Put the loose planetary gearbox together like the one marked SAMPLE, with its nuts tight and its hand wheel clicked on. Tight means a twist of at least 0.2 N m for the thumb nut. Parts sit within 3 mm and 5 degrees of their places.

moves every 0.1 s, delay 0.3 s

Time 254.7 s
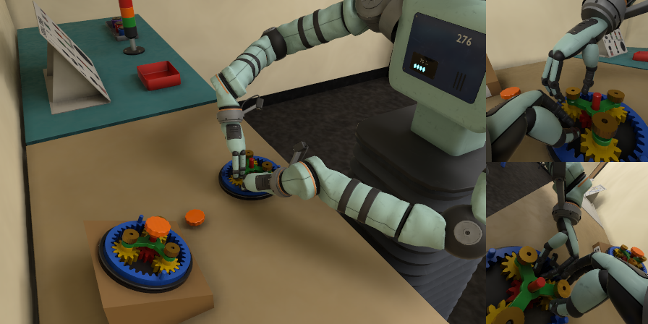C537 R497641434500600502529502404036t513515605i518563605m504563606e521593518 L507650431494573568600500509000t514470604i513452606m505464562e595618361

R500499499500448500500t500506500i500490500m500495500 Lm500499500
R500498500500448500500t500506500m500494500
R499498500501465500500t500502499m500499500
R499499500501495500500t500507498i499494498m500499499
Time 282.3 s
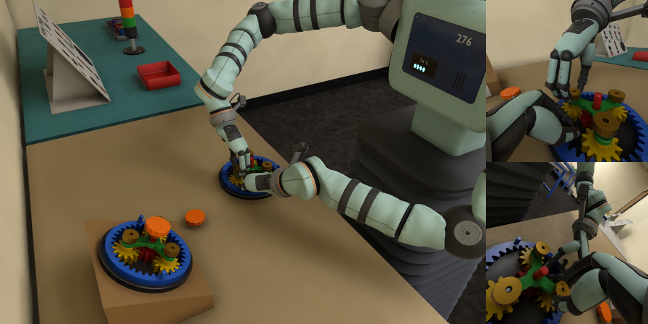C537 R498640435499600501549501413019t512523604i517555604m503554604e513576516 L507650431494573568600500509000t514469605i513451605m505464563e595617361

R500498498500502500500t503524491i499487495
R501499499500506500500t503520493i499490497m501495498 Li499498501
R501499499500511500500t502516495i499493498m501497499 Li499499501
R500499499500514499500t502513497i499495499m500498500
R500499499500515499500t503511497i499497499m500499499
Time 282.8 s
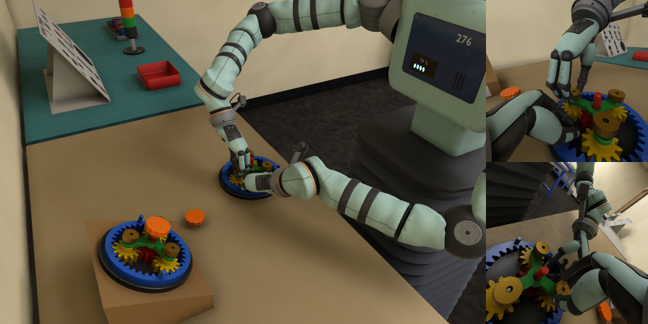C537 R498640435499600501547501412018t512523604i518554604m503553604e514575517 L507650431494573568600500509000t514469605i513451605m505464563e595617361

R500499499500516500500t504509498i499497499m500499499 Li499498500
R500499499499516500500t504507499i500498500
R501498499499516500500t505509498i500497499
R501499499500516500500t506515496i500494498m500497499 Li499498500
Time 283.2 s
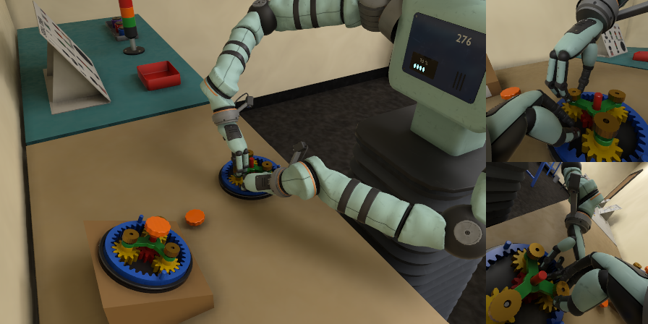C537 R498640434500600501528502404020t510522604i518555605m503554605e514573520 L507650431494573568600500509000t514470605i513452606m505464563e595618361

R501499500500515500500
R501499500500513500500t507516496i499494498
R501499499500511500500t508516496i499493498
R501499499500509500500m500497499
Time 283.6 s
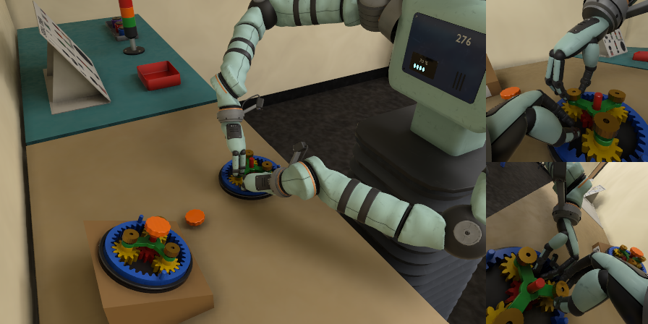C537 R497640434500600501504501400019t509522604i518554604m503554604e515570522 L507650431494573568600500509000t514470605i513451605m505464563e595617361

Rt507517495m500496499
Ri499493498
Rt508516495
hold
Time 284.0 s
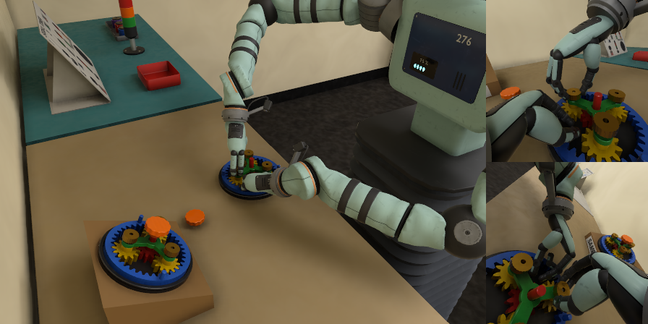C537 R498640435500600501490501400019t510523604i518554604m503554604e515569523 L507650431494573568600500509000t514469605i513451605m505464563e595617361

Rt504509498i500496499m500498499 Lt490505500i499499501
Rt500501500i500499500m500499500
R500498499t499499500i500501500m500501500
Rt500499500i500502500m500502500
Rt500499500i500503500m500503500 Li499498500
Rt500498500i500503500m500503500
Rt501495499i500506500m500506500 Lt490503499
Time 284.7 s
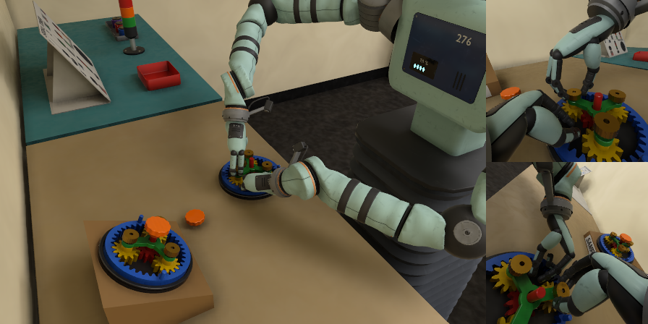C537 R498640434500600501489501401023t510520604i518555605m503555605e515569523 L507650431493573568600500509000t514470605i513452606m505464563e595618361

Rt502495500
Rt502497500i500504501m500504501
R500500501500496500500
R499500502500481500500t501500500
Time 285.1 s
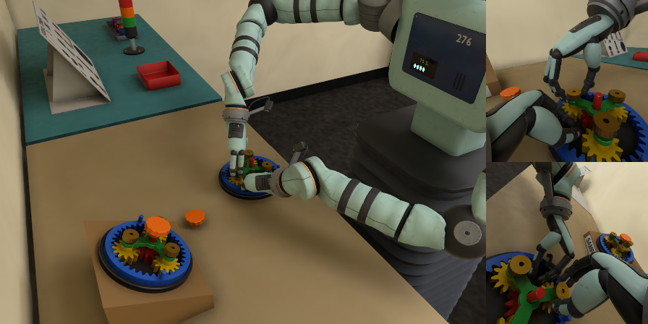C537 R498640434500600501489501401032t511516604i518561605m503561605e515569523 L507650431493573568600500509000t514470604i513452605m505464563e595618362

R499500502500466500500i500501500 Lt491502500m500499500
R500499501499460500500 Li499498501
R501499499499463500500t501504500i500496500m500496500
R500499499500478500500t501509500i500493500m500494500
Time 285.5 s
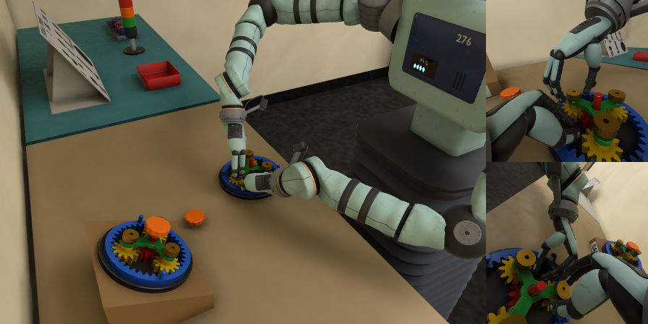C537 R497640435499600501517501401035t512515604i518563605m503563606e515571521 L507650431493573568600501509000t514470604i513452605m505464563e595618362

R500500500t501510500i500495500m500494500 Lt491501500i499497500
R500500501500499500500t500504500i500494500m500494500
Rt500499500i500499500m500499500
Rt501508497i499494498m501498498 Lt491501500m499501499
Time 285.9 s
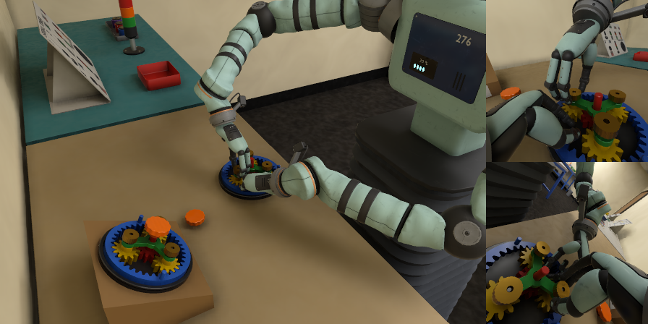C537 R498640435499600500550501413024t513521604i518558605m503558606e514575516 L507650431493573569600501509000t514470604i513452605m505463563e595618362

Rt502520494i499488496m501494497 Li499498501
Rt503527489i499483493m501491496
hold
R500499500500501500500t503526490i499482494m500490497 Lm500500501
R500499499500505500500
R500499499500510500500
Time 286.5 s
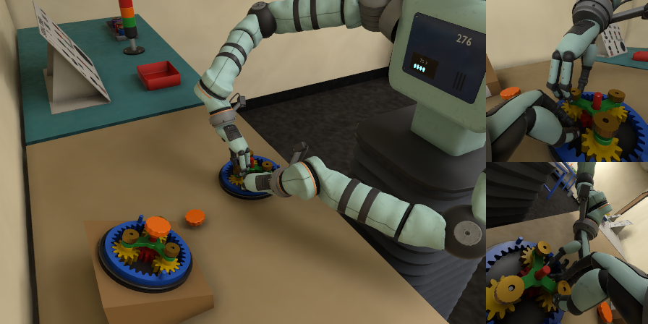C537 R498641435499600500550500413018t513524604i518554605m504555605e514575516 L507650431494573568600500509000t514469604i513451605m504463562e595618361

R500499500500513500500t503527489
R499499500500515500500t504525490i498485494m501492497 Li499498500
R499499499500516500500t505523492i498487495m500492497
R499499499500516500500t506521493i499488496m500493497 Lt491502500
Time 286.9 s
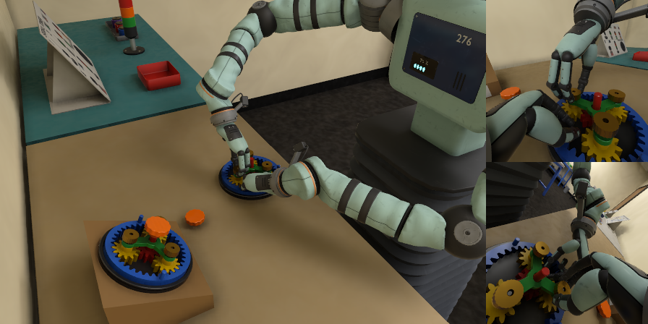C537 R498641435499600500543501410018t512524604i518553605m503554605e514575518 L507650431493573568600501509000t514469604i513451606m505464563e595618361

R498499499500517500500t507520493i499489496
R498499499500516500500t508519493i499490496e499488503
R499499500500511500500t508518494i499491497m500494498 Li499500500
R499499500500507500500t509519494i499490497 Lt491503500
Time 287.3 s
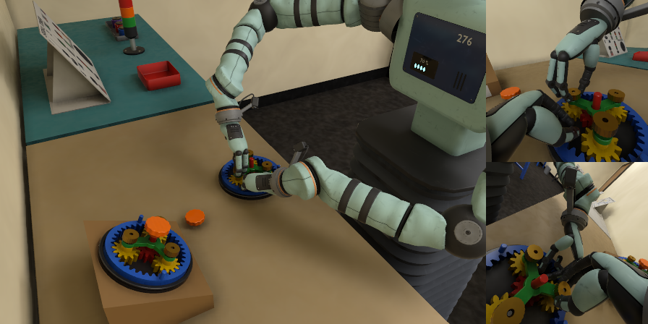C537 R498641435499600501518501402018t509523604i518553605m503555605e515572522 L507650431493573568600501509000t514469604i513451605m505463563e595618361

R498499500500505500500t509525491i498488496m501491497
R498499500500505500500t505526490i498486495m501490496
R497499500500505500500
R497499500500505500500t504525490i499487495 Lt491504500
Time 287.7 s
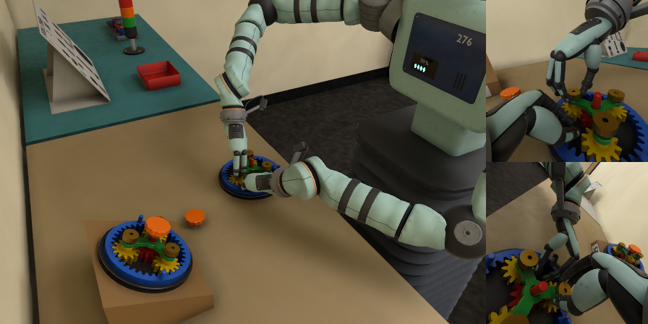C537 R498641435499600501504501400017t513524604i519552605m503555605e514569522 L507650431494573568600500509000t514469604i513451605m505463563e595618361

R497499500500505500500t504524491i499488495 Li500501501
R497499500500504500500t504522491i499489495
R497499500500503500500t504521492i499490496m500491496
R497499500500504500500t504520493i499491497
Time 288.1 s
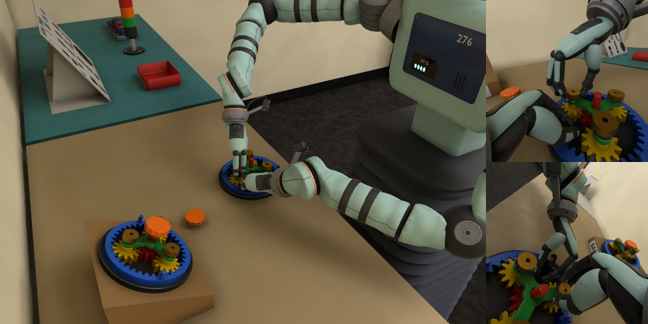C537 R498640435500600501498501400017t513524604i518552605m504555605e515568522 L507650431493573568600501509000t514469604i513451605m505463563e595618361

R497499500500504501500t505521493 Li499499500
R497499500500503501500t505522492
Li499499499
hold
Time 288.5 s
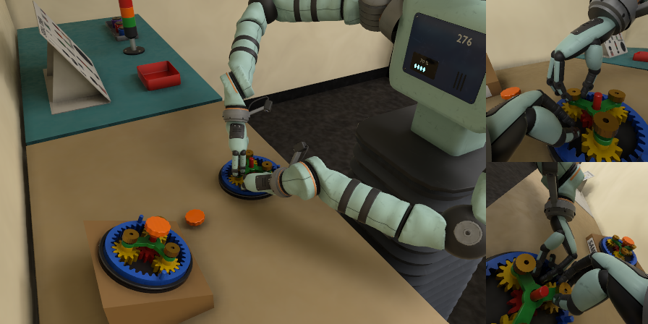C537 R498641435500600500493500400017t512524604i518551604m503556605e515568523 L507650431493573568600501509000t514469604i514453606m505463563e595618362

Rt500518493i499491496m500490496 Li499499499
R496498501500501500500 Lt491504501
Rt498512496i499494498m501493498 Lt491505501
Rt500503499i500499500m501498499
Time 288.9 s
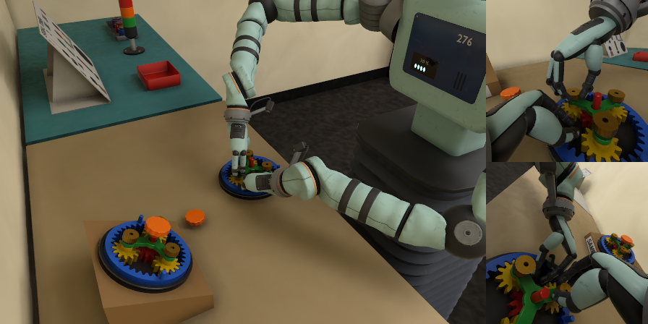C537 R499641435500600500490500400013t517527603i518550604m503555605e515568523 L507650431493573569600501509000t514469604i513451605m505463563e595618362

R496498501t500499500i500501500m500501500 Li499500500
Rt500499500i500501500m500501500
Rt500499500i500502500m500502500 Lt490507500
Rt499498500i500502500m500502500
Rt498493500i500507500m500506500 Li499500501
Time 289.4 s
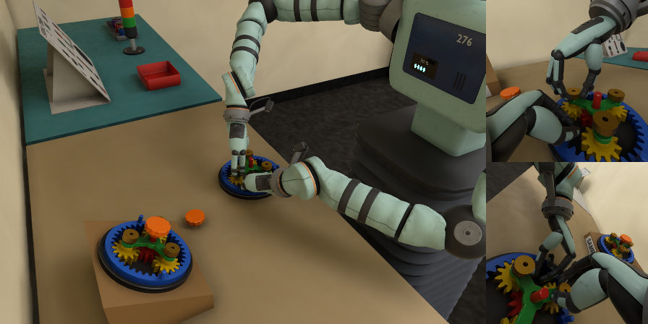C537 R498640435500600500490500401017t518525604i519552605m503557605e515568523 L507650431494573569600500509000t514468604i513451605m505463563e595618361

Rt496491500i499509500 Lt490507501
R499499500501496500500t495491500i499509500
R498499501501481500500t496496501i499504501
R497499501501466500500 Li499497500
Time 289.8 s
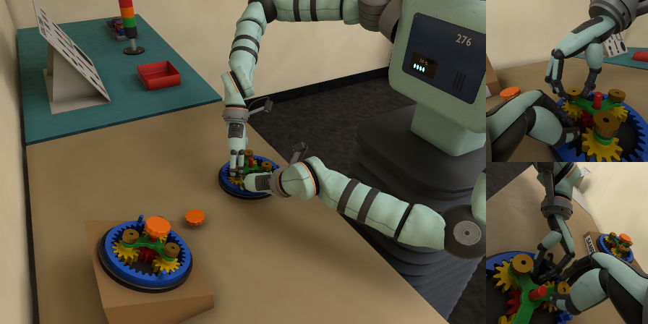C537 R497640435500600500489500401029t516519604i519559605m503562605e515568523 L507650431493573568600500509000t514470604i514453605m505463563e595618361

R498498500500460500500i500499500
R500498499499463499500t500505500i500496500m500496500
R500499498499478499500t500510500i500491500m500491500 Li499497501
R500500499500493500500t500508500m500493500
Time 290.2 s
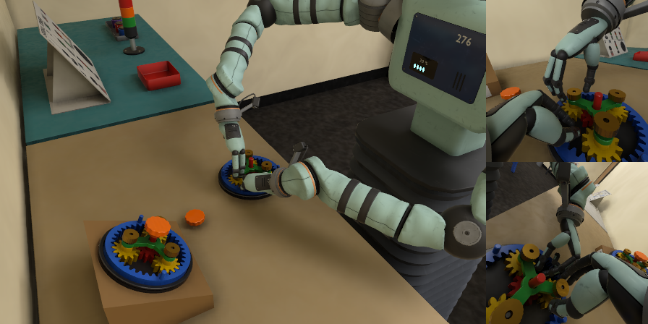C537 R497640435499600501532502405036t513515605i518563606m503563605e514572519 L507650431493573569600500509000t514469605i513453605m505463563e595618361

Rt500510498i500494499m500497499
Rt502518494i500488496m500495498
Rt503528489i499482493m500492497
Rt504527489i499481493
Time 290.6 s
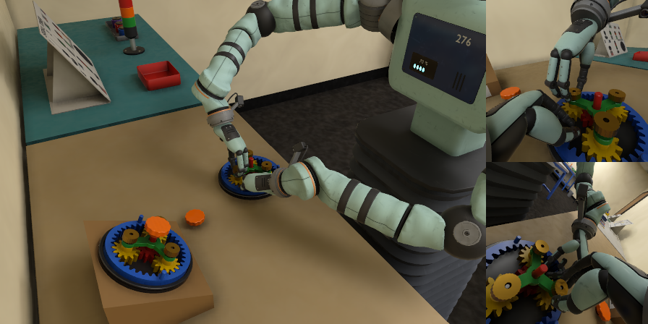C537 R497640435499600500550501413022t513522605i518557606m503556605e513574515 L507650431494573569600500509000t514469605i513453605m505463563e595618361

Rt505527488i499480492m501493497 Li498496501
Rm501494498
R501499500500502500500
R501499500500508500500 Lt489507500i498495501
R501498500500513500500
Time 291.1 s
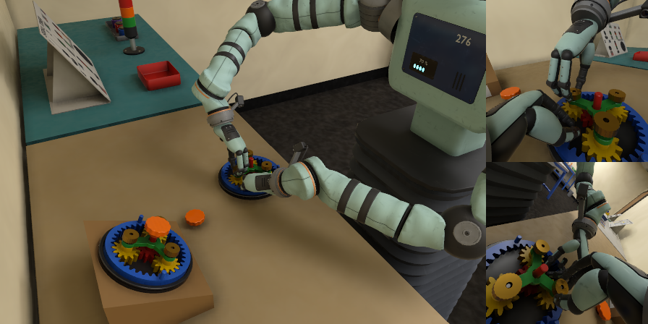C537 R496640435499600500550501413017t511525604i519556605m504553604e513574515 L507650431494573568600500509000t514469605i513453605m505463563e595618361

R501498500500509500500
Rt508527488 Li498494501
R501498500500501500500t509525491i497482494
Rt509527489i497480493m500493497
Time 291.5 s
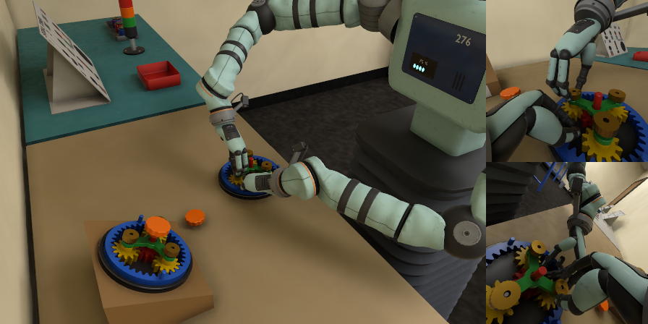C537 R497640435499600501538501408016t509525604i520555605m504553604e514573518 L507650431493573568600500509000t514469604i513453605m505463563e595618361

Rt510528488
R500499500500502500500 Li498494502
R501499500500509500500
R501499500500513500500 Li498493502
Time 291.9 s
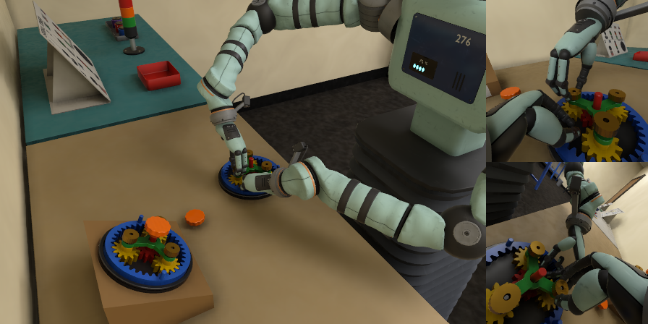C537 R497640435499600500537501407017t509525604i518556605m504553604e514573518 L507650431493573568600500509000t514469604i513453605m505463563e595618361

R501499500500509500500
hold
Rt512528488m500496498 Li498492502
Li498491502
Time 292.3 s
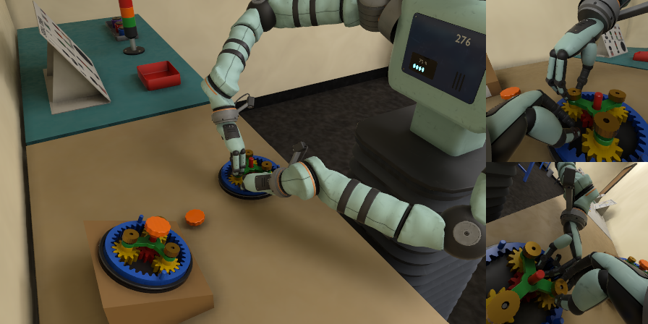C537 R496640435499600501525501403016t509525604i517555605m503551604e514572520 L507650431493573568600501509000t514470604i514453605m505463563e595618362

R502499500501502500500
R502499500501509500500
R502499500500514500500e500490504 Li498490501
R502499500499510500500 Li497490501
hold
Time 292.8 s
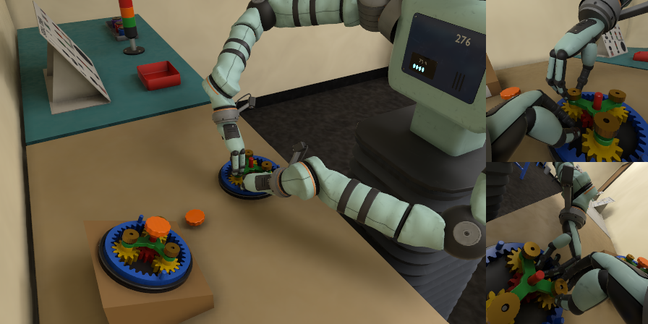C537 R496640435499600501524501403015t509525604i517555605m503551603e514571520 L507650431493573568600501509000t514470604i514454605m505463563e595618362

Rt513528487i499480492 Li498490502
hold
R501499500501502500500
R501499500501509500500
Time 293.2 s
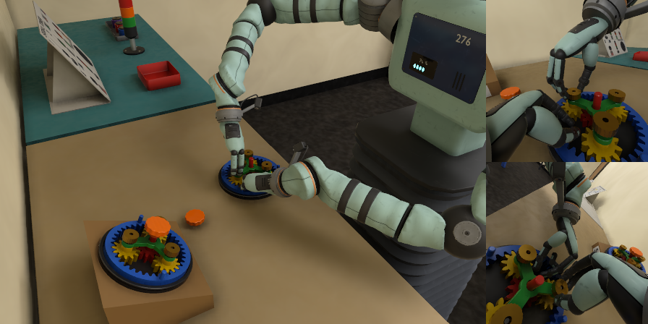C537 R496640435499600501511501401016t510525604i518555605m503551603e514569521 L507650431494573568600500509000t514469604i513452605m505463563e595618361

R501499500500514500500 Li497490502
R501499500500510500500
hold
R501499499
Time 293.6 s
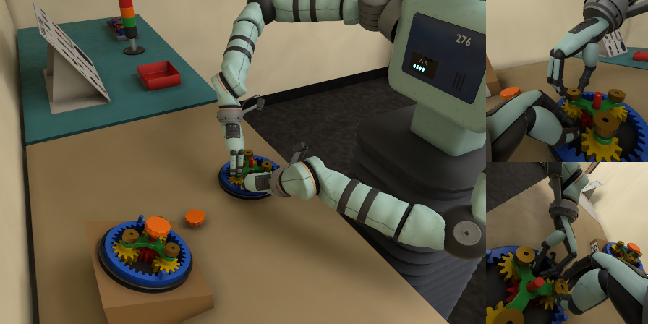C537 R496640435499600501500501400016t510525604i517556605m503552603e514567522 L507650431494573568600500509000t514469604i513452605m505463563e595618361

Rt514528487 Lt488507501
R501499500500503500500
R501499500500509500500
R500500500500514500500 L501509500
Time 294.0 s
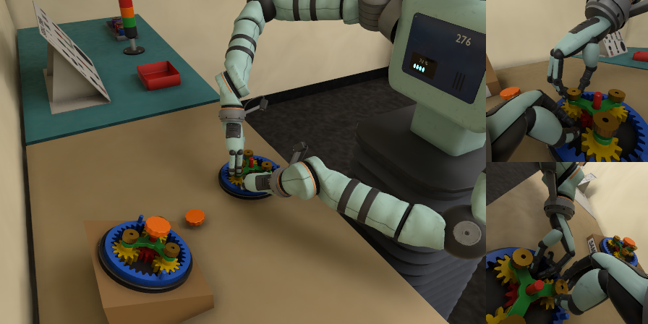C537 R496640435499600501497501400016t510525604i517555605m503552603e514567522 L507650431494573568600500509000t514469604i513452605m505463563e595618361

R500499499500510500500
Rt515529487
R502500499 Li498491502
R503499499t514528487m500499500
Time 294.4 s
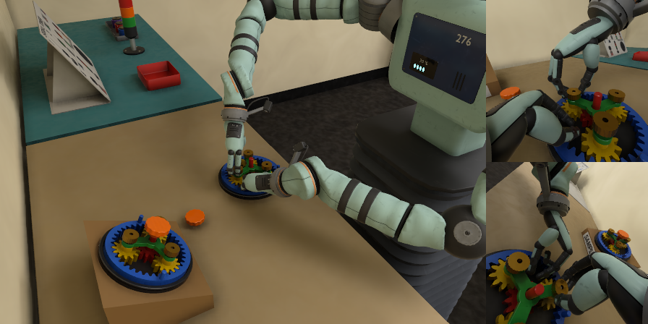C537 R496640435499600501483501401015t510525604i517556605m503551603e514566522 L507650431494573569600500509000t514469604i513451605m505463563e595618361

Rt510520492i500485495 Lt489507500
Rt503506499i500495499
R503498499t500499500i500501500m500501500 L502508500i498492502
Rt500499500i500501500
Rt501498500i500502500m500502500
Rt502498500i500502500m500503500
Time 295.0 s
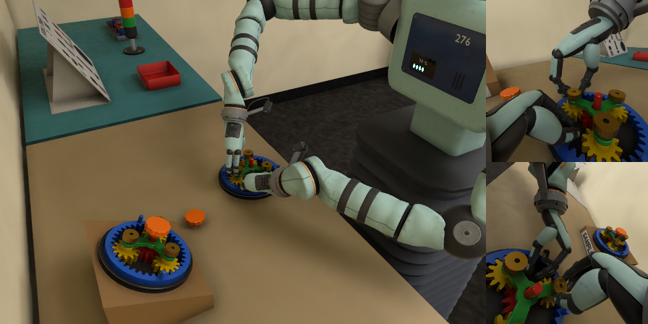C537 R496640435499600501483501402016t511525604i517556606m503549603e514566522 L507650431494573568600500509000t514470605i513451606m505463563e595618361

Rt502493500i500506500m500507501
Rt502491500i500506500m500512501
Rt502493500i501503500 Li498493501
Rt501497500m500505501 L501509500t490507501
